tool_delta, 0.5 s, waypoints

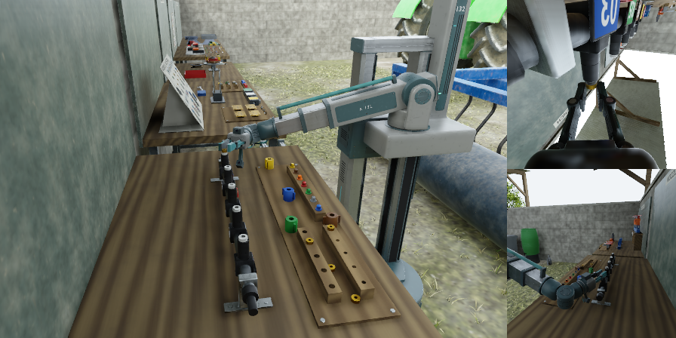R -96 422 1103, -34 -13 -93, 94 0 -35, 18. Camera 568, 0 41 91, 100 1 0

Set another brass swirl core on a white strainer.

R501500500500500500515
